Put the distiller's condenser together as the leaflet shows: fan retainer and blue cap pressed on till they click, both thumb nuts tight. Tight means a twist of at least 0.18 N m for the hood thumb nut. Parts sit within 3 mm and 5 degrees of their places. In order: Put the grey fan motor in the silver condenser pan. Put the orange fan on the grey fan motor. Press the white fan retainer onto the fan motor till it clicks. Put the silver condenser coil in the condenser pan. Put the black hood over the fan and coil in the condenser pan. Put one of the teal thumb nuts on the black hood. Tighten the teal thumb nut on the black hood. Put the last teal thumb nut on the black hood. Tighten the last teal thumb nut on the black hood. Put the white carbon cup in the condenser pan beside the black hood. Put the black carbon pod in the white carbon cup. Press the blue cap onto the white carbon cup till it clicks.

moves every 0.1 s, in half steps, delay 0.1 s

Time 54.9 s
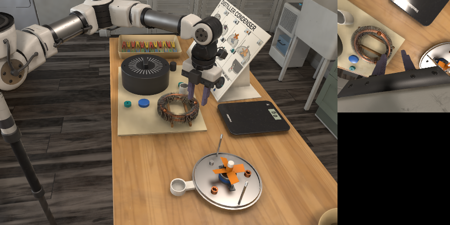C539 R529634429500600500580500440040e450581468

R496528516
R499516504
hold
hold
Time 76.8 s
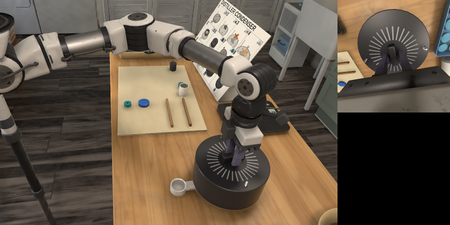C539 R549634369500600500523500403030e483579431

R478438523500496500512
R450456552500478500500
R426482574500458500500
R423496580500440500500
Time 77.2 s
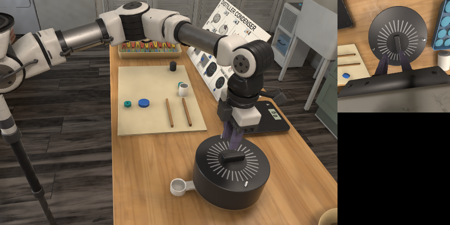C539 R543623375500600500529500404030e479574437

R428500573500428500500
R434500568500422502500
R434500566500420502500
R435500564500422502500
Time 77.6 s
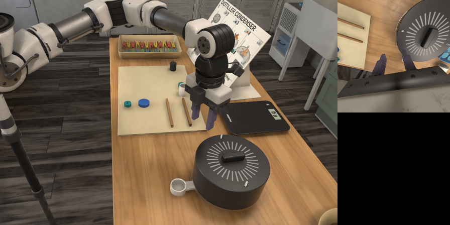C539 R527622391501600500571500430042e465571455

R437500565500422502500
R437500565500422500500
R437500565500422500500
R437500563500424502500
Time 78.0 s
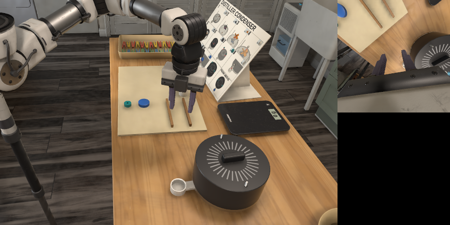C539 R513622405501600500598499481042e448567467

R437502565500424502500
R437506565500422502500
R437506563500422500500
R437508563500424500500
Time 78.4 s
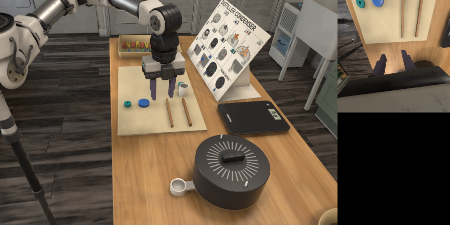C539 R499623418500600500592500538042e429564475

R437514563500424500500
R434522566500424502500
R431530570500426502500
R428546573500444502500
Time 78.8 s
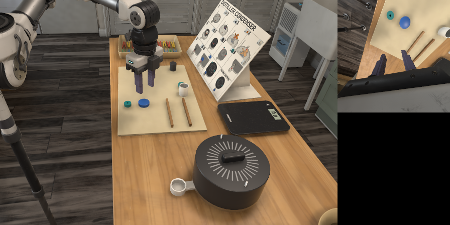C539 R486626432500600500557500582042e408562478

R432560568500464500500
R449570549500482500500
R470570530
R486554515
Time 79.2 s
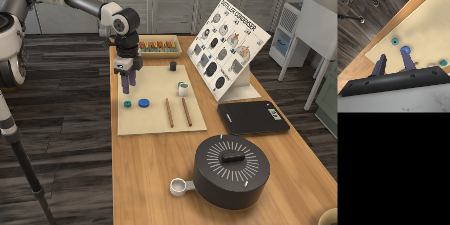C539 R471638446500600500529500596042e389566478

R495534505
R498516500
R500506500
hold
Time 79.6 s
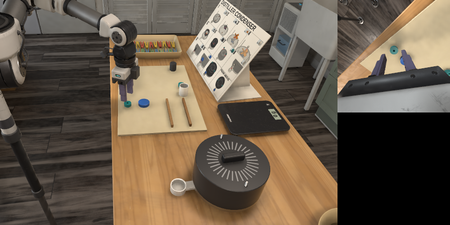C539 R470647448500600500529500596042e387570479

hold
hold
R500516498
R502534499
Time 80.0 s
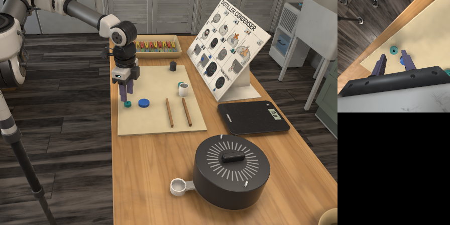C539 R470647448500600500529500596042e387570479

R502542500
R502540500
R500524500
R500508500
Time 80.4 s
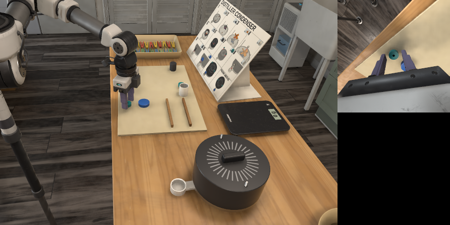C539 R470656448500600500529500596042e389574480

hold
R500500500500500500460
R500500500500500500460
R500500500500500500460
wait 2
R500500500500500500472
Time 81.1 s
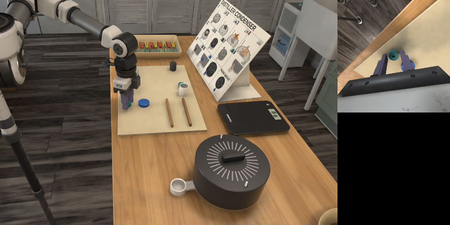C539 R470656448500600500529500596028e389575480

hold
hold
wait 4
R500484500
R500464498
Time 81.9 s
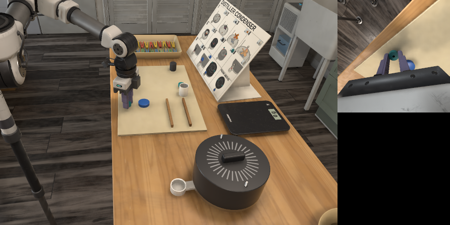C539 R470656448500600500529500596024e389575480

R506440491
R515422481
R531412464500498500500
R546412446500494500500
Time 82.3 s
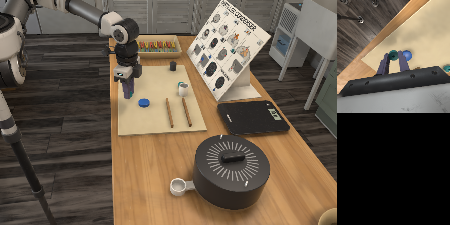C539 R472642445500600500529500596024e390568479

R561422429500486502500
R570438418500478500500e606468489
R575456411500470500500e617500492
R576468408500464500500e624500481
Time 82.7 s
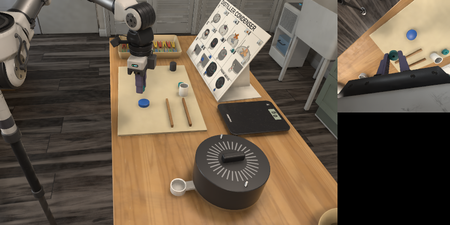C539 R486626429500600501517499599024e407559477

R579478406500464500500e625496469
R579486404500464500500e625508463
R582494403498462500500e621508452
R581498405499462498500e612494439
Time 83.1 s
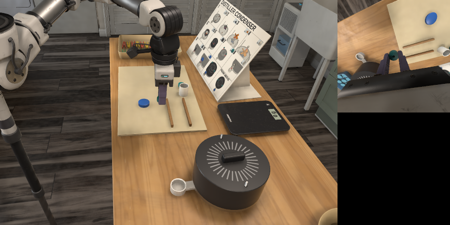C539 R503622409499600500489500599024e435560471

R581500405500462498500
R579500404500462498500
R582502403500464498500
R582504403500464498500
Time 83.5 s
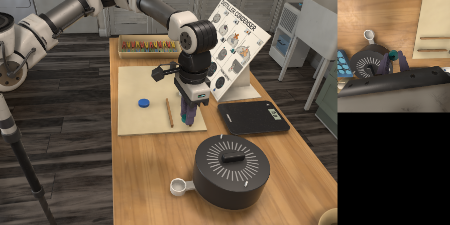C539 R521621388499600500462500592024e458558456

R581504405500464498500
R583506405500464498500
R583508407500470498500
R578512410500478498500
